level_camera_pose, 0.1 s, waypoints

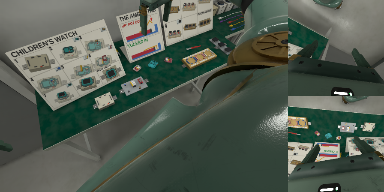R 43 294 492, 0 100 0, -70 0 -72, 110. L -418 391 30, 0 100 0, -70 0 -72, 110. Base. Camera 628, 0 85 52, 100 0 0
R511573373500600500430500428110 L396598257500600500430500428110 B500500500

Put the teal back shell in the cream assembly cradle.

R511574373500600500430500428110 L396598258500600500430500428110 B512488500
